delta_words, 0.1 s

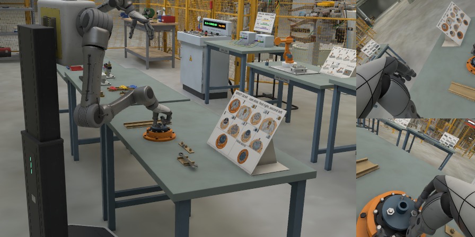R -72 678 2183, -4 98 22, 87 -8 48, 9, tips 17 33 122, 18 69 124, 7 47 73, -11 44 65. L -209 277 2588, 0 100 0, -98 0 22, 104, tips 9 10 133, 25 -112 135, 6 -113 135, -11 -113 131. Base. Camera 743, 0 28 96, 100 -2 0

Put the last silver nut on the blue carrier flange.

R up 4 open 1t500499500i500501500m500499506r500499505 L right 0 B500500500
